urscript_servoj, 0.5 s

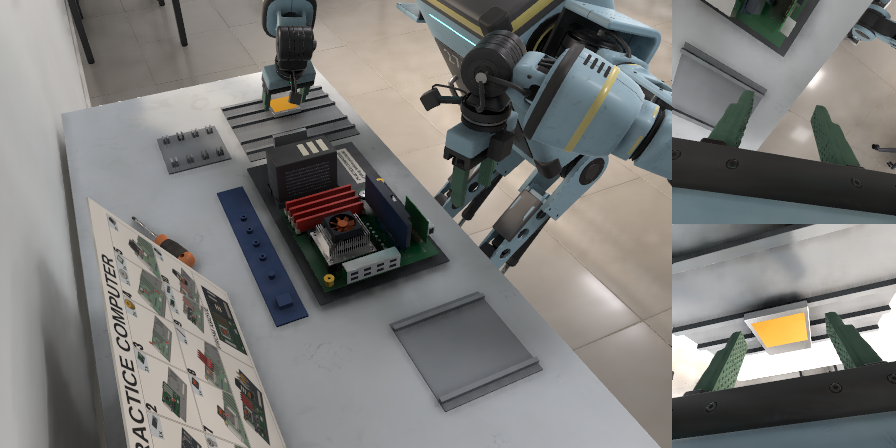R joints 132 38 -113 116 -96 100 -14, 451 -258 52, 1 -47 -88, 100 1 0, 81. L joints 139 81 -87 134 107 -103 -15, 345 348 181, 0 0 -100, -94 -35 0, 60. Torso joints 354. Base. Camera 811 910 732, -29 -69 -66, -92 40 -2
servoj([2.3039, 0.6658, -1.9657, 2.0247, -1.6740, 1.7378, -0.2437]) # right
rq_move(68) # right
servoj([2.4257, 1.4102, -1.5217, 2.3366, 1.8681, -1.7941, -0.2559]) # left
rq_move(117) # left
set_torso([0.354])
set_base([0.000, 0.000, 0.0000])

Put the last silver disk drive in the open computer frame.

servoj([2.3075, 0.6371, -2.0197, 2.0332, -1.7013, 1.8049, -0.2096]) # right
servoj([2.4245, 1.4109, -1.5226, 2.3373, 1.8669, -1.7928, -0.2562]) # left
